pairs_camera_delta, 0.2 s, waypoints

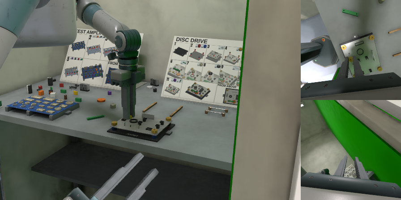R -12 130 696, 65 -62 44, 69 73 2, 30. L -75 51 1257, 0 95 32, 59 -25 77, 17. Base. Camera 512, 1 -95 -31

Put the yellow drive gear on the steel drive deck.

R: position x=+1 y=+0 z=+0 rotation rx=+0.2 ry=+0.0 rz=-0.4 | L: position x=-4 y=+6 z=+0 rotation rx=+0.1 ry=-0.5 rz=+0.0 grip=-17 | base forward=+0 left=-1 turn_left=+0.0
